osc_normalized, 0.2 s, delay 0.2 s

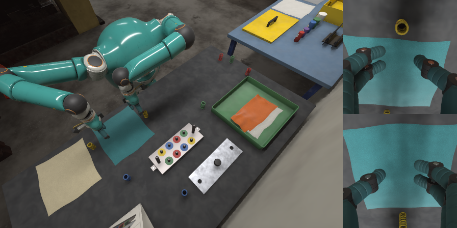R 337 -381 112, 0 0 -100, -100 -2 0, 39, tips 0 -29 146, 12 27 147, -12 27 147. L 333 -192 109, 0 0 -100, 100 2 0, 39, tips 0 28 146, 12 -28 147, -12 -28 147. Base. Camera 803 -307 777, -42 30 -86, 64 77 -5

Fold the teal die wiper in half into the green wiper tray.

[0.000, 0.000, 0.000, 0.000, 0.000, 0.000, 0.37, 0.000, 0.000, 0.000, 0.000, 0.000, 0.000, 0.000, 0.000, 0.000, 0.000, 0.000, 0.000, 0.000, 0.000, 0.000, 0.38, 0.000, 0.000, 0.000, 0.000, 0.000, 0.000, 0.000, 0.000, 0.000, 0.000, -0.031, 0.000]
